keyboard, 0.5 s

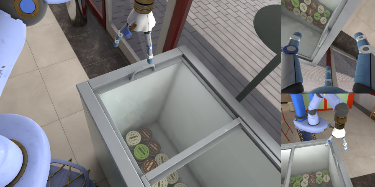R 48 508 553, 0 100 0, -51 0 86, 142, tips 0 -82 147, 71 41 147, -71 41 147. Camera 1548, 9 83 55, 99 -11 0

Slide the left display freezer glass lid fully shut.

> a2 r3 s1
